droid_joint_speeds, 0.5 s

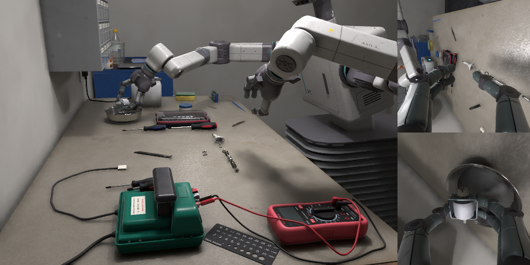R joints 111 28 -94 82 51 -72 -75, 885 -175 70, 62 -15 -77, -53 64 -55, 44, tips 0 -31 145, 12 30 146, -12 30 146. L joints 132 92 -91 130 138 -70 -47, 508 254 166, 6 -76 -64, -8 64 -76, 31, tips 0 24 145, 12 -23 147, -12 -23 146. Torso joints 81. Camera 815 1089 381, -17 -93 -33, -98 17 2

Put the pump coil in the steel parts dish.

[-0.04, -0.01, -0.03, -0.05, -0.03, 0.06, 0.01, 0.77, 0.000, 0.000, 0.000, 0.000, 0.000, 0.000, 0.000, 0.000, 0.000, 0.00, 0.00, 0.00, 0.00, 0.00, 0.00, 0.00, 0.76, 0.000, 0.000, 0.000, 0.000, 0.000, 0.000, 0.000, 0.000, 0.000, 0.000]
